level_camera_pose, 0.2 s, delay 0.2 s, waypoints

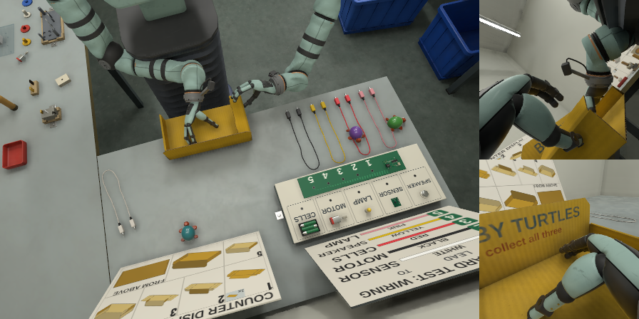R -164 839 379, 51 66 -56, -68 -9 -73, 81, tips 13 -12 103, 18 89 104, 3 91 105. L -44 786 476, -75 48 -44, 49 87 11, 54, tips 12 -4 104, 18 -71 105, 4 -70 105. Base. Camera 853, -5 94 33, 100 6 0
R459710345551566444432491427081t500500500i500500500m500500500 L489697369425548456549587511054t500500500i500500500m500500500 B500500500

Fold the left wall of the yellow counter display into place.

R459713345551567446432493427073t480503497m488486501 L490699369425549456550586512030t501485499i500513499m500510499
